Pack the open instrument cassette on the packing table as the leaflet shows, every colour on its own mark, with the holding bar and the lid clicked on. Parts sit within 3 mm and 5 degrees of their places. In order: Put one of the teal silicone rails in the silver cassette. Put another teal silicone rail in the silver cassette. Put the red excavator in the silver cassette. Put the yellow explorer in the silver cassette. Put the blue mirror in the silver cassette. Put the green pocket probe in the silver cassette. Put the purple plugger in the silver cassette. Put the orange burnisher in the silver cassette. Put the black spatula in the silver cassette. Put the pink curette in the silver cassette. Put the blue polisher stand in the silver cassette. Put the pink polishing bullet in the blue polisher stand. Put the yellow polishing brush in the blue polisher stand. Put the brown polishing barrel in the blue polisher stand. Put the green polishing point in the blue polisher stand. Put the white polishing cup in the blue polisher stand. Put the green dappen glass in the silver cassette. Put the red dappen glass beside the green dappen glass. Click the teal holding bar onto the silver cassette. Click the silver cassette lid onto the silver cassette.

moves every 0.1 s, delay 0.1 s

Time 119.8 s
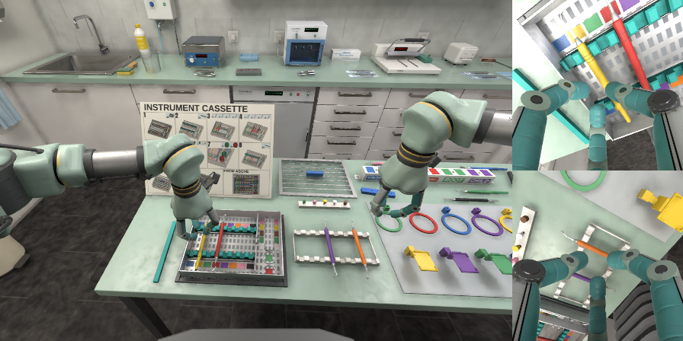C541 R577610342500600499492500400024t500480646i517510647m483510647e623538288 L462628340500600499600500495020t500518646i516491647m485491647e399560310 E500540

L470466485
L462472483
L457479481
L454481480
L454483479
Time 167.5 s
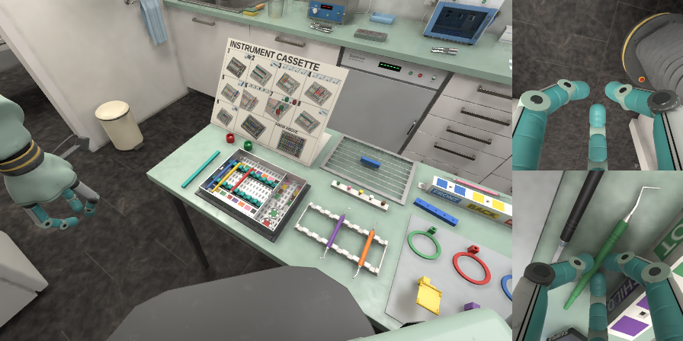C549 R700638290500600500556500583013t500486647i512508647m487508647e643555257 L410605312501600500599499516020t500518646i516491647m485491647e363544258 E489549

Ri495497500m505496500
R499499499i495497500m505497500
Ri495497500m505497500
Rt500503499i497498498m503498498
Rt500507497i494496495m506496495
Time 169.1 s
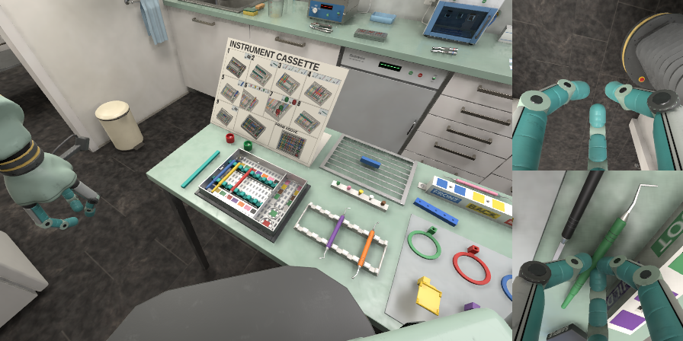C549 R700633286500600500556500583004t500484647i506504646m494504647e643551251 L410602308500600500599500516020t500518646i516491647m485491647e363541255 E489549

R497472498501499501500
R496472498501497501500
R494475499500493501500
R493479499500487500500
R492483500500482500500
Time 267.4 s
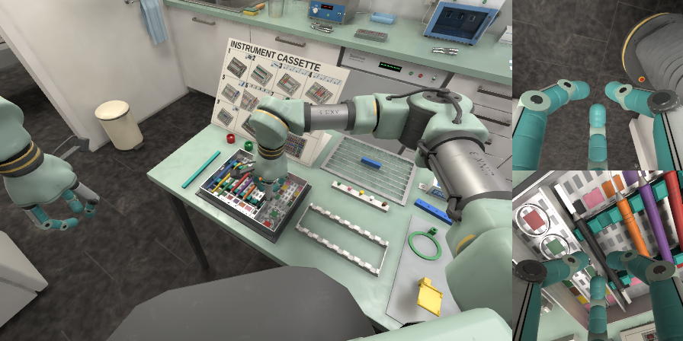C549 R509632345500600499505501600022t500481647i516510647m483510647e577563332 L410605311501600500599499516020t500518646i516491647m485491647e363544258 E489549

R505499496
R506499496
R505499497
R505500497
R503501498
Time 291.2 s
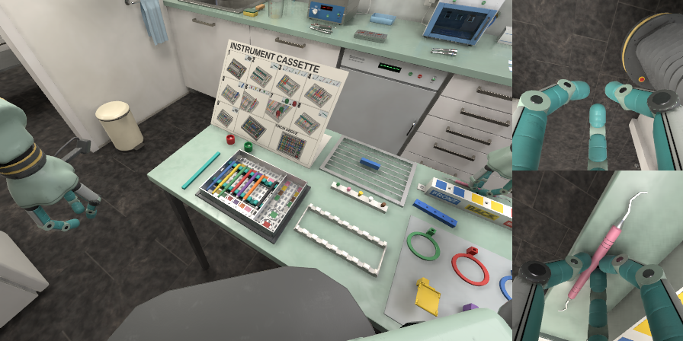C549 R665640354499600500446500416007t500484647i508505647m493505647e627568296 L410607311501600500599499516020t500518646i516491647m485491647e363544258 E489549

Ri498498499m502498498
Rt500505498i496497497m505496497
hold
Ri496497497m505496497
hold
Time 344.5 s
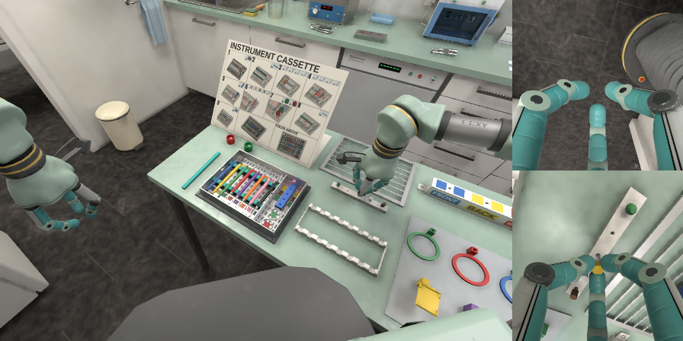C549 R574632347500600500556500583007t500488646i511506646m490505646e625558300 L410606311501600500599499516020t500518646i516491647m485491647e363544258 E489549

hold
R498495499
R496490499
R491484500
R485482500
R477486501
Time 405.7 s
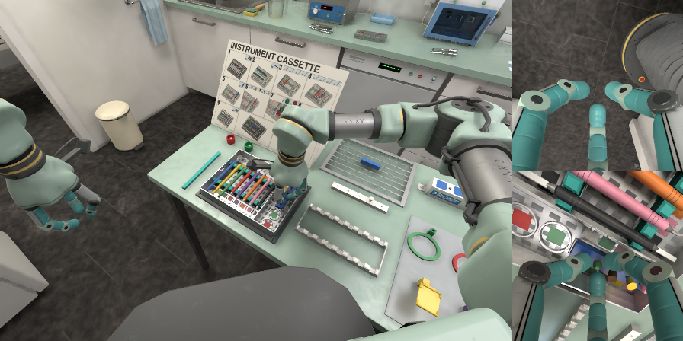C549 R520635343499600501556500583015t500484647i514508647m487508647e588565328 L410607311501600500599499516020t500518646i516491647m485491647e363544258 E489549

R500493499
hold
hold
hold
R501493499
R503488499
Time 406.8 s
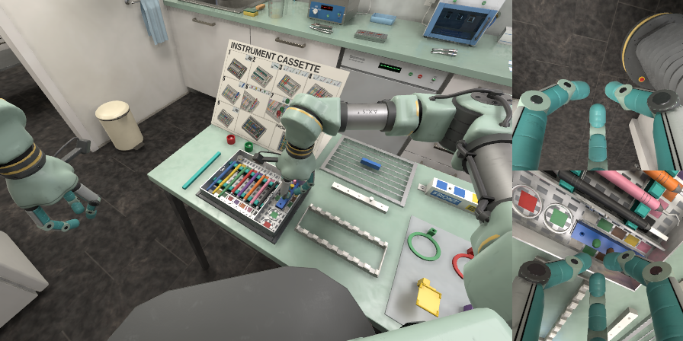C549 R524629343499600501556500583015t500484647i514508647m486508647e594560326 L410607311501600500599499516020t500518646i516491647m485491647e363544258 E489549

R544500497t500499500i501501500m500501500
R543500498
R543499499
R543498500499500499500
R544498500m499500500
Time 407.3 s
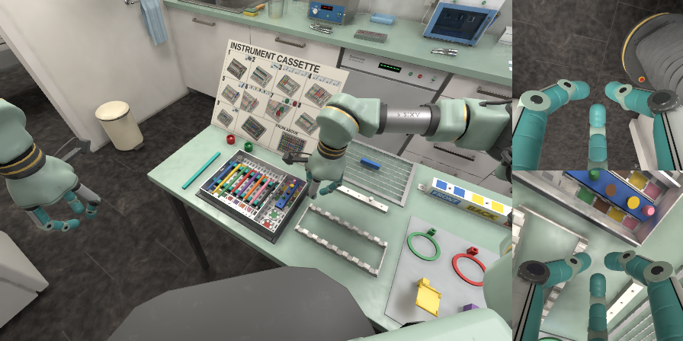C549 R543628343499600501556500583017t500483647i515508647m486508647e608558317 L410606311501600500599499516020t500518646i516491647m485491647e363544258 E489549

R544498500
R543500499
R543500498
R543501497t500499500i501500500
R543500497
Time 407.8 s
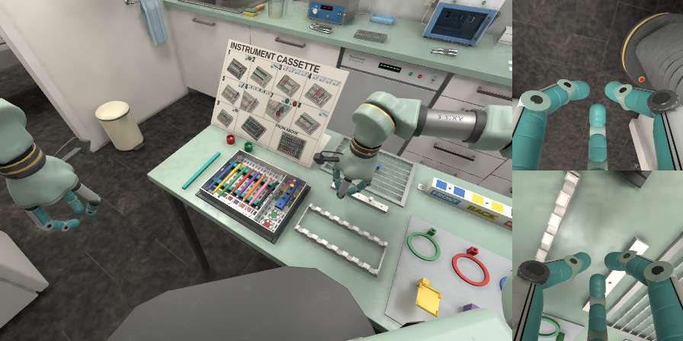C549 R561628343500600500556500583018t500483647i515509647m485508647e620557306 L410606311501600500599499516020t500518646i516491647m485491647e363544258 E489549

R542501498
R536504499
R529508499
R520510499
R514510500
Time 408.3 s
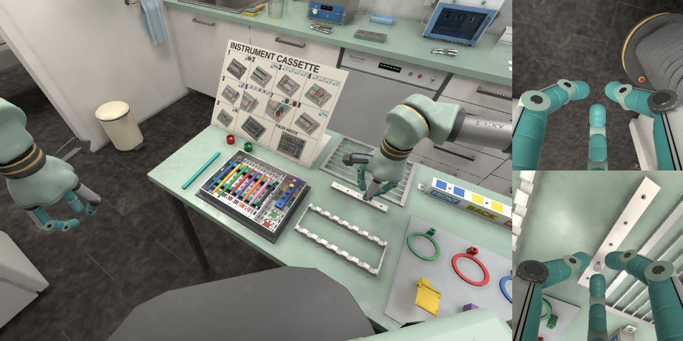C549 R577630343500600500556500583019t500482647i515509647m485508647e628556296 L410606311501600500599499516020t500518646i516491647m485491647e363544258 E489549

R508506500
hold
hold
hold
hold
hold
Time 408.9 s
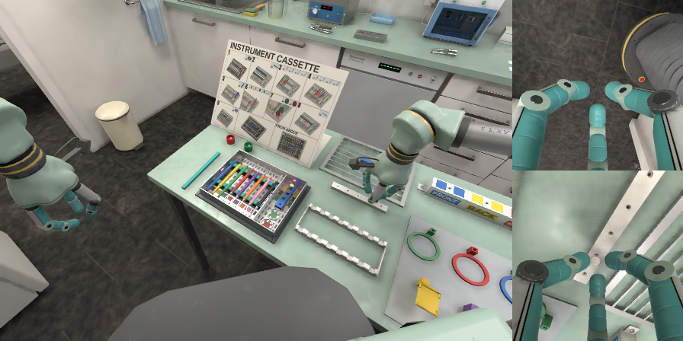C549 R581633343500600500556500583019t500482647i515509647m485508647e629557294 L410606311501600500599499516020t500518646i516491647m485491647e363544258 E489549

R499498499
R498498499
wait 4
R500499498
R499499497
hold
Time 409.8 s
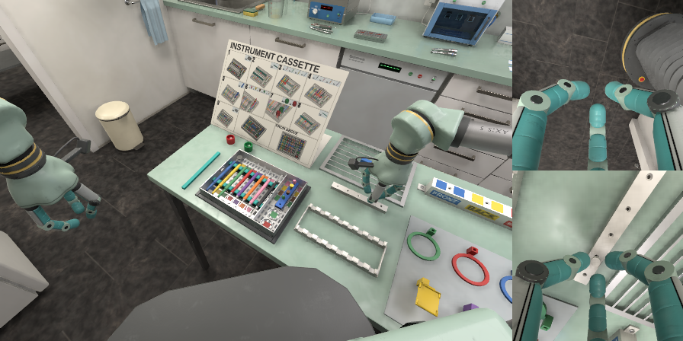C549 R581633343500600500556500583019t500482647i515509647m485508647e629557294 L410606311501600500599499516020t500518646i516491647m485491647e363544258 E489549

R499499497
R500500498
R500502498
R500503498
R500503499
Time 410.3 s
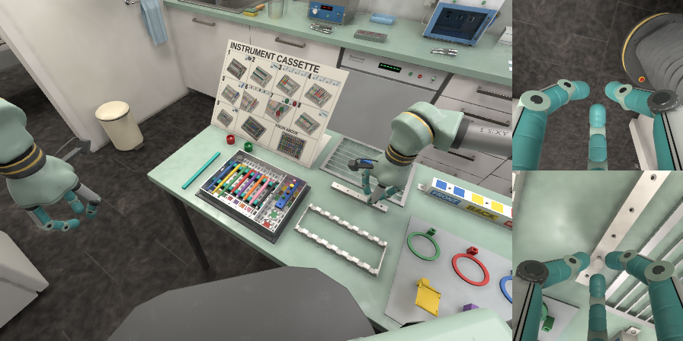C549 R581633342500600500556500583019t500482647i515509647m485508647e629557294 L410606311501600500599499516020t500518646i516491647m485491647e363544258 E489549

R500502499
R500501499
R500501499
hold
R501500499
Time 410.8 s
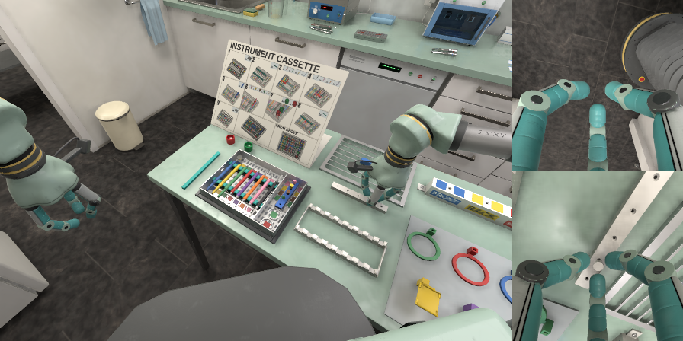C549 R581635342500600500556500583019t500482647i515509647m485508647e629558294 L410606311501600500599499516020t500518646i516491647m485491647e363544258 E489549

hold
hold
hold
R499500499
R499501500
R499502500
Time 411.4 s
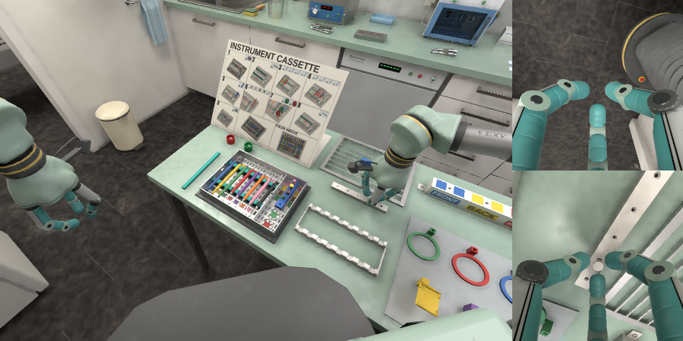C549 R581635342500600500556500583019t500482647i515509647m485508647e629558294 L410606311501600500599499516020t500518646i516491647m485491647e363544258 E489549

hold
hold
hold
Rt500505500i496498500m505497500
hold
Rt500505500i495498500m505497499
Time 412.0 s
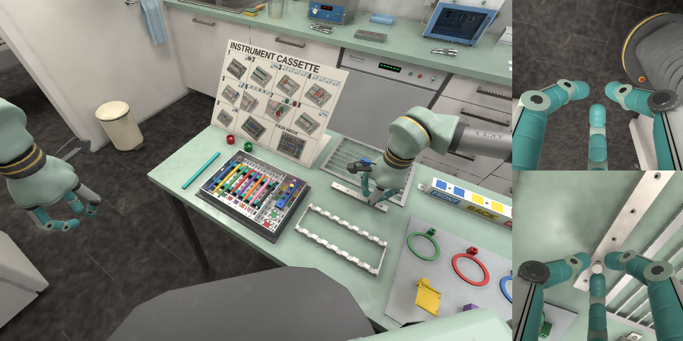C549 R581636342500600500556500583014t500485647i514508647m487507647e629558294 L410606311501600500599499516020t500518646i516491647m485491647e363544258 E489549

Rt500505500i495498500m506497499
Rt500505500i495497500m505497500
Rt500502499i497498498m503498498
Rt500503497i495497496m505497496
hold
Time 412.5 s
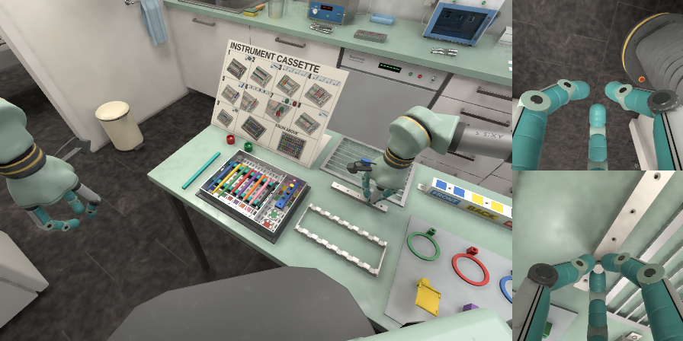C549 R581636342500600500556500583007t500489648i511507648m491505648e629558294 L410606311501600500599499516020t500518646i516491647m485491647e363544258 E489549

Rt500503498m504498497
Ri496498498m504498498
hold
hold
hold
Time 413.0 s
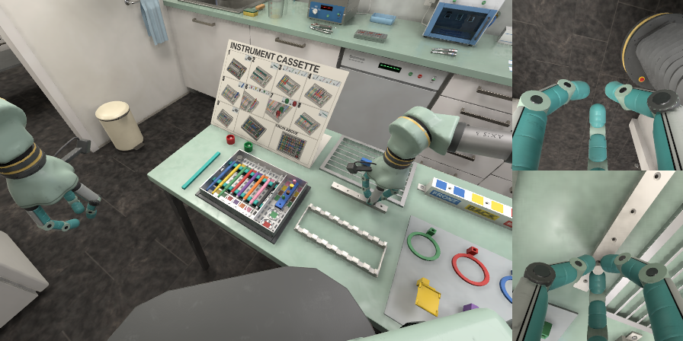C549 R581636342500600500556500583006t500489646i510506646m491505646e629558294 L410606311501600500599499516020t500518646i516491647m485491647e363544258 E489549

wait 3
R500497499
R499494498
R499492498
R499491498
R500491498
R500491498
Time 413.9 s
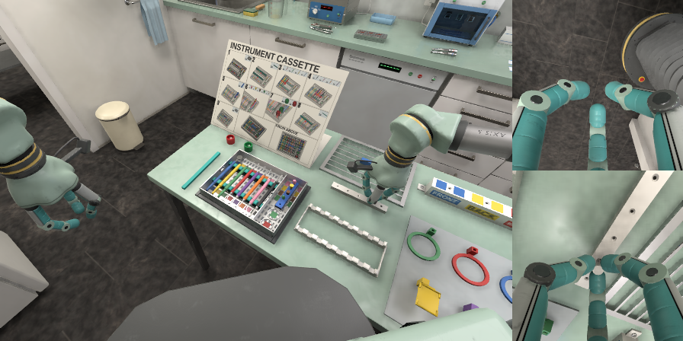C549 R581634342500600500556500583006t500489646i510506646m491505646e629558294 L410606311501600500599499516020t500518646i516491647m485491647e363544258 E489549

R500492498i497497498
R500494499
hold
hold
hold
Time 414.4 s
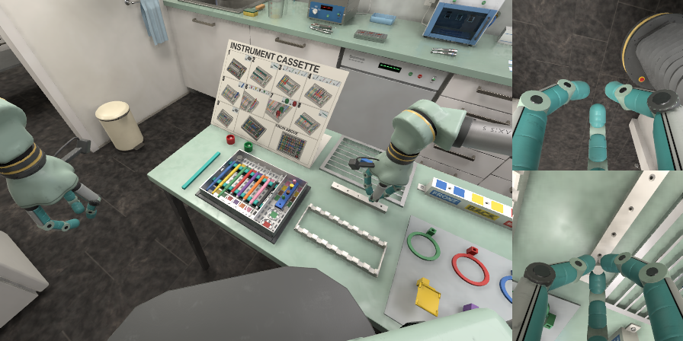C549 R581632342500600500556500583006t500489646i511506646m491505646e630557294 L410606311501600500599499516020t500518646i516491647m485491647e363544258 E489549

R498494499
R495490499
R489485499
R483483500
R475487499
R470493499
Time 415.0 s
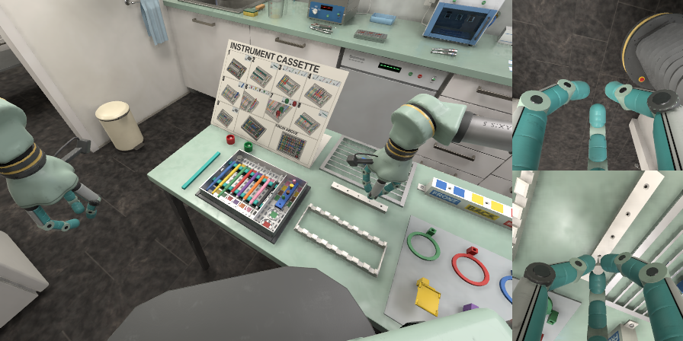C549 R579629342500600500556500583006t500489646i511506646m491505646e629556295 L410606311501600500599499516020t500518646i516491647m485491647e363544258 E489549

R466498497
R464500497
R464499497
R463498497
R463497497
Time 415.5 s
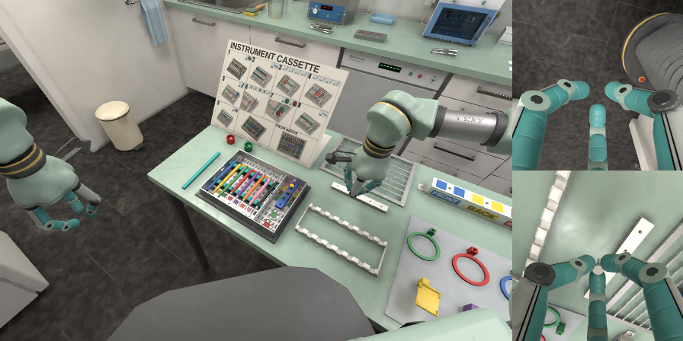C549 R564627342500600500556500583006t500489646i511506646m491505646e622556304 L410607311501600500599499516020t500518646i516491647m485491647e363544258 E489549

R462497497
R463498497
R464499496
R464500496
R464501496
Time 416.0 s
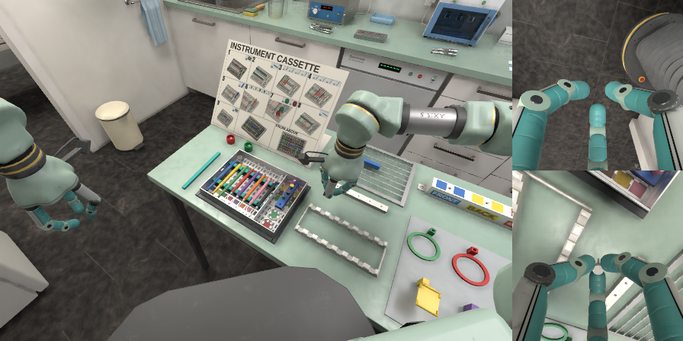C549 R550626341500600500556500583006t500489646i511506646m491505646e613558313 L410607311501600500599499516020t500518646i516491647m485491647e363544258 E489549

R464500497
R464499497501499500500
R463498497
R463498497
R463499498
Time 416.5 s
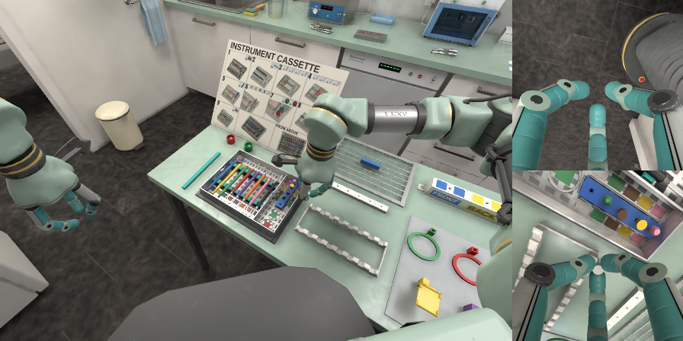C549 R533627339500600500555500583006t500489646i511506646m491505646e601559322 L410607311501600500599499516020t500518646i516491647m485491647e363544258 E489549

R466501498
R472506499
R480511499
R487513499500500501500
R492511498
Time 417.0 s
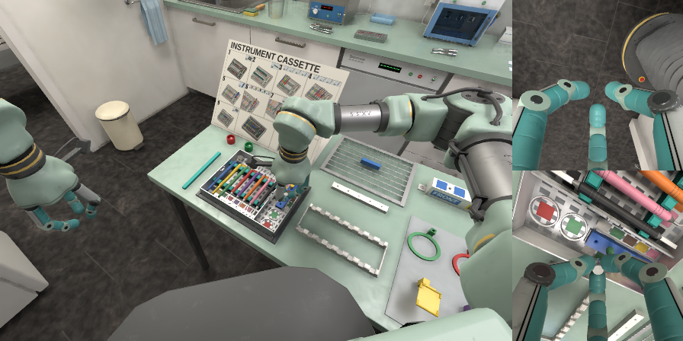C549 R520629339500600500555499583006t500489646i511506646m491505646e589561328 L410607311501600500599499516020t500518646i516491647m485491647e363544258 E489549

R496506499
hold
hold
R501499499
hold
hold
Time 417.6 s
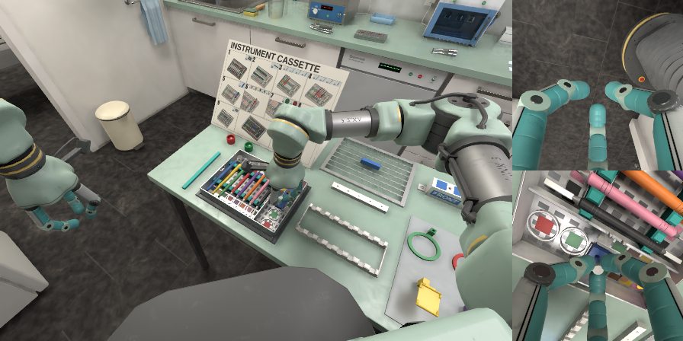C549 R517632339500600500555500583006t500489646i511506646m491505646e586564329 L410607311501600500599499516020t500518646i516491647m485491647e363544258 E489549

hold
hold
R502499499
hold
R502499499
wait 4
R500500498
R499500497
hold
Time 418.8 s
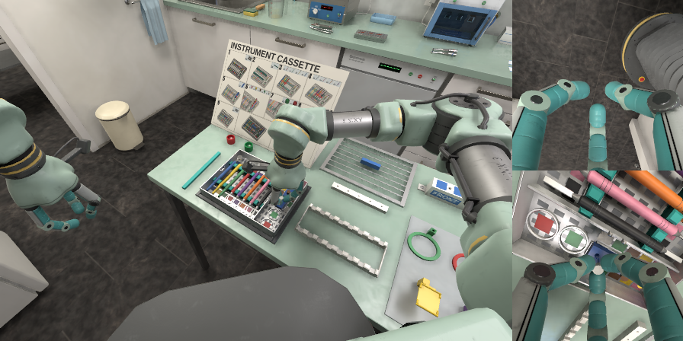C549 R518632339500600501555500583006t500489646i511506646m491505646e587564328 L410607311501600500599499516020t500518646i516491647m485491647e363544258 E489549

R500501498i496499499
hold
R501502499
R501502499
R501502499
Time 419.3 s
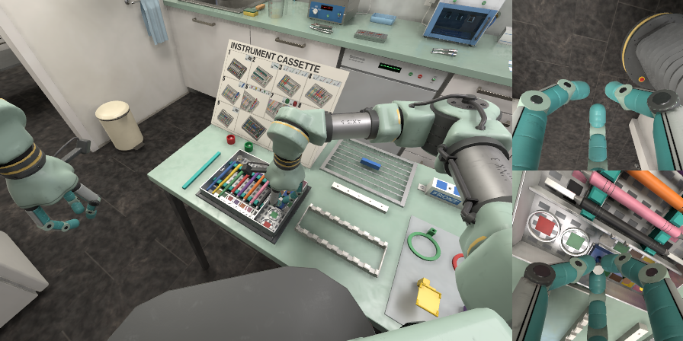C549 R517633339500600501555500583007t500489646i511507647m491505646e587564328 L410607311501600500599499516020t500518646i516491647m485491647e363544258 E489549

R501502499
R500502499
R500502499i497497498m504499498
R501501499
R501501499
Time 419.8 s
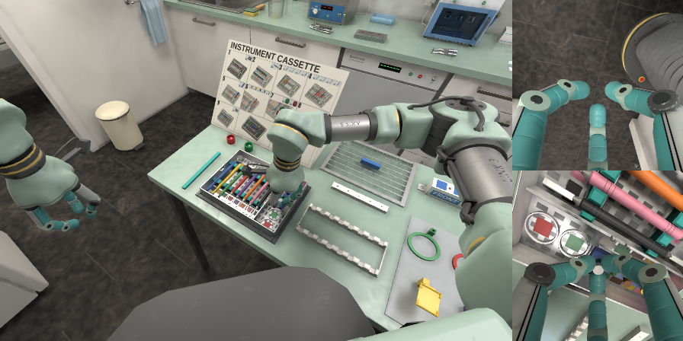C549 R517634339500600500555500583007t500489646i511507647m491505646e586565328 L410607311501600500599499516020t500518646i516491647m485491647e363544258 E489549

hold
hold
hold
Rt500502500i497498499m503498499
Rt500501500i499499500m501499500
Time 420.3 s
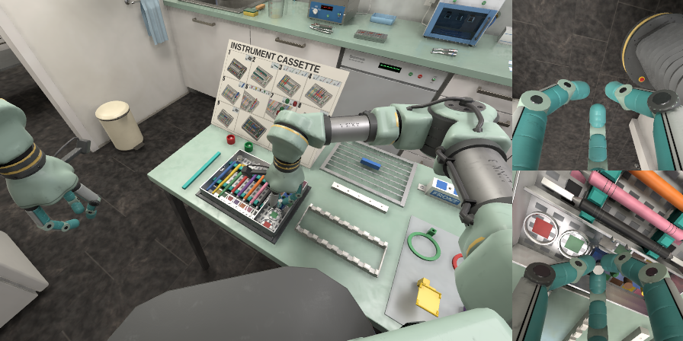C549 R517635339500600500555500583006t500489646i511506647m491505646e586565328 L410607311501600500599499516020t500518646i516491647m485491647e363544258 E489549

R500499498t500499500i501500500m499500500
Rt500498500i502501500m498501500
Rt500497499i503502499m497502499
R501499499
Rt500498500i501501500m497502500
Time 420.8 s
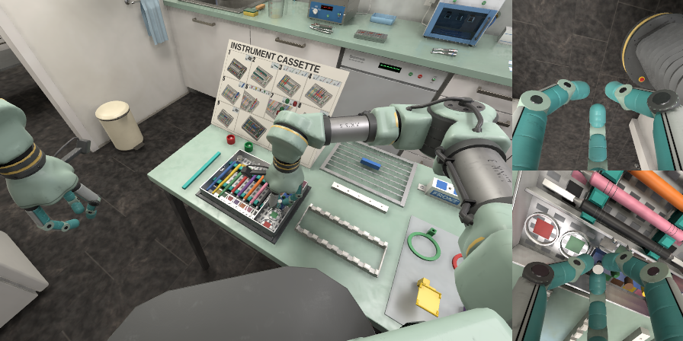C549 R517635338500600501555500583011t500486646i513507647m489506646e586565328 L410607311501600500599499516020t500518646i516491647m485491647e363544258 E489549

hold
hold
R501497500t500499500
R501495500
R501492499
R501491498
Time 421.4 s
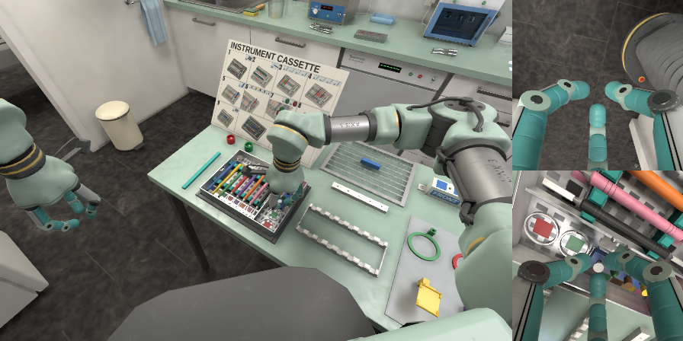C549 R517635338500600500555500583016t500484646i514508647m486508646e586565328 L410607311501600500599499516020t500518646i516491647m485491647e363544258 E489549

hold
hold
hold
hold
R501493500
R502488500t500499500i501501500m499501500
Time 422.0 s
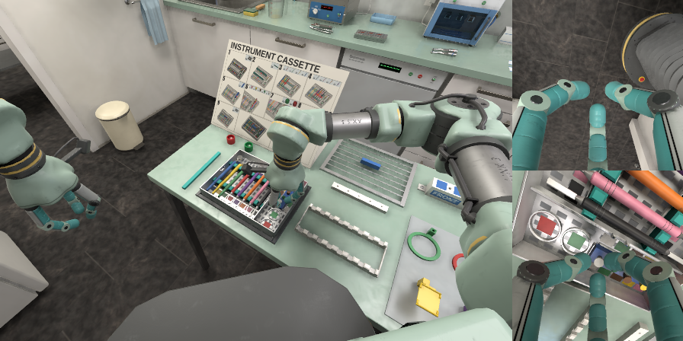C549 R517632338500600500555500583016t500484646i514508647m486508646e587564328 L410607311501600500599499516020t500518646i516491647m485491647e363544258 E489549

R505482500500502500500
R510479498500505500500t500497500i503502500m497502500
R518480496500511500500
R526482493500516500500t500496500i504502500m496502500
R530486491500520500500t500496500m496502500
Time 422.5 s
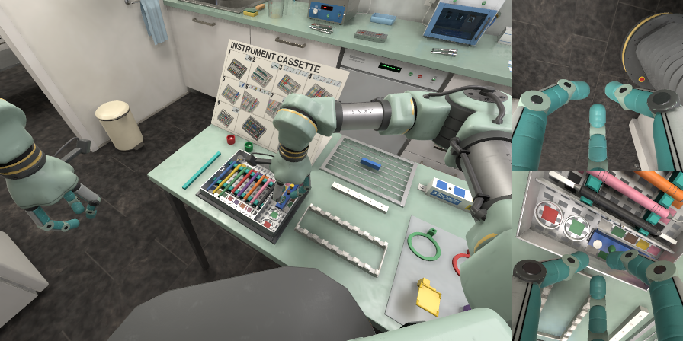C549 R521625338500600501561500579022t500481646i517510647m484510646e589560328 L410607311501600500599499516020t500518646i516491647m485491647e363544258 E489549

R532487490500521500500t500496500i504502500m496502500
R532487491500521500500t500496500i504502500m496502500
R533488492500521499500t500496500i504502500m496502500
R529488493500519499500t500497500i503502500
R525490493500516500500t500497500i503502500m497502500
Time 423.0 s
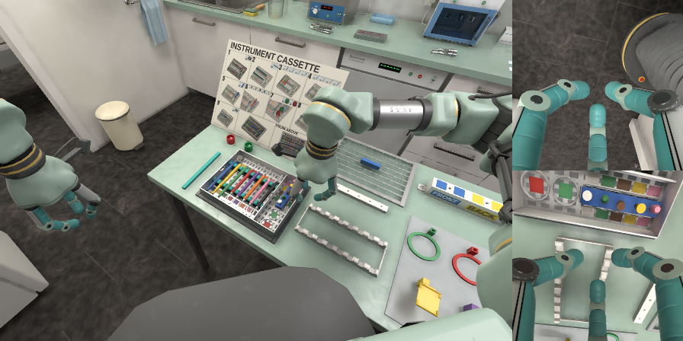C549 R533621335500600501580500559033t500475646i521512647m479512646e602558321 L410606311501600500599499516020t500518646i516491647m485491647e363544258 E489549

R519492495499512500500i502501500
R515494496499509500500
R509496498
hold
hold
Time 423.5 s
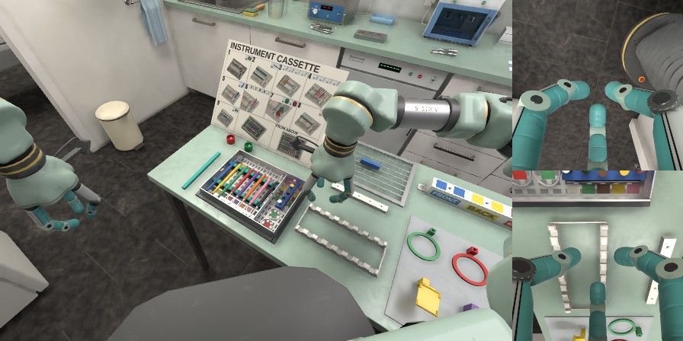C549 R541618333500600500590500544040t500472646i524514647m476514646e609557316 L410607311501600500599499516020t500518646i516491647m485491647e363544258 E489549

hold
hold
hold
hold
R499499499
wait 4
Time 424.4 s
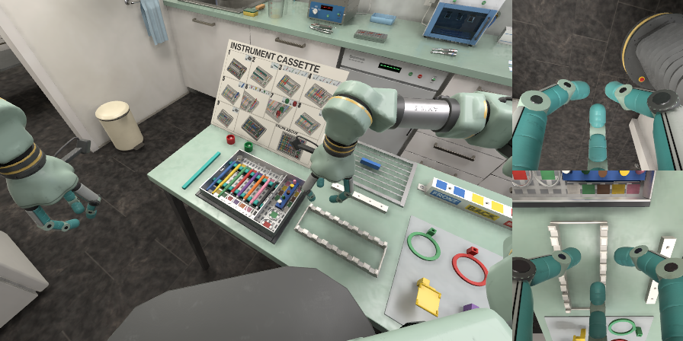C549 R541618334500600500590500544040t500472646i524514647m476514646e609557317 L410607311501600500599499516020t500518646i516491647m485491647e363544258 E489549

R497500500500498500500t500502500i497498499m502498500
R494502502500496500500t500503499i495497498m504498499
R488503504500492500500t500501500i498499500m501499500
R484504506501489500500t500502499i497498499m503498499
R480504507501486500500t500499501i501501501m500500501
R478504508501485500500t500502499i498499499m503498499
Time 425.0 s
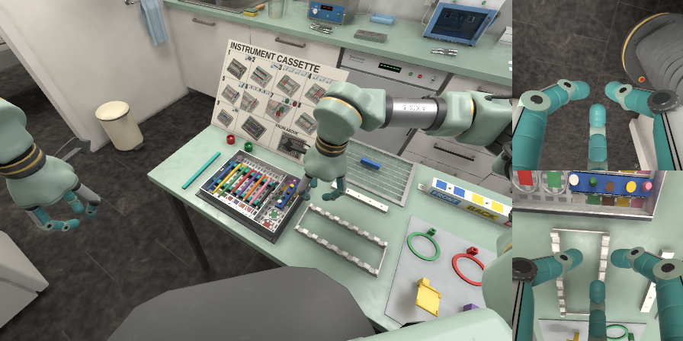C549 R537619335500600500586500550034t500474646i521512646m478513646e605557319 L410606311501600500599499516020t500518646i516491647m485491647e363544258 E489549

R477505509500484500500t500501501i499500501m501499501
R477506510500484500500t500501500i499499500m501499500
R478507510500483501500t500502500i497498499m503499499
R478507509500484501500t500504500i497498500m504498500
R479509508500484501500i497499501
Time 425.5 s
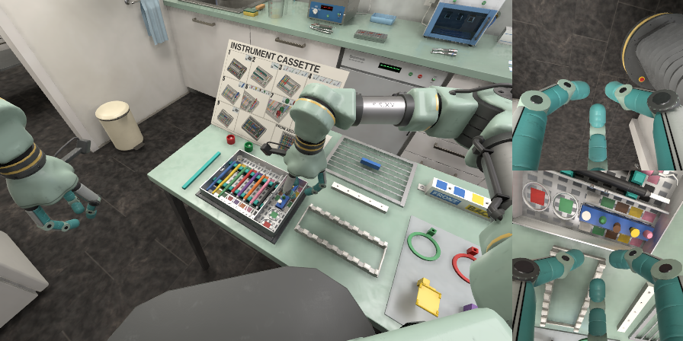C549 R527622340500600500571500571028t500476646i519511645m481511646e596557325 L410607311501600500599499516020t500518646i516491647m485491647e363544258 E489549

R481512507500485500500t500504501
R486514505500489500500t500502499i498499499m502499499
R491515503501493500500t500503499i496497498m504498498
R495513501t500501500i500499500m500500501
R497510501501498500500t500500501i501501501
